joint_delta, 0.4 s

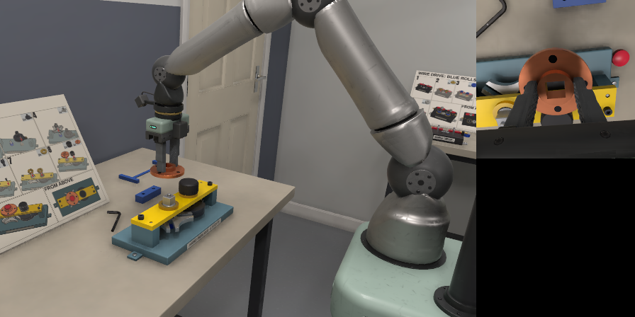R joints -6 33 -4 91 3 56 3, 597 25 993, 0 0 -100, -4 -100 0, 39. Torso joints 544. Camera 52 833 1360, 38 -86 -33, -90 -43 8

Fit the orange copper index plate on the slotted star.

R455456508562498480546490
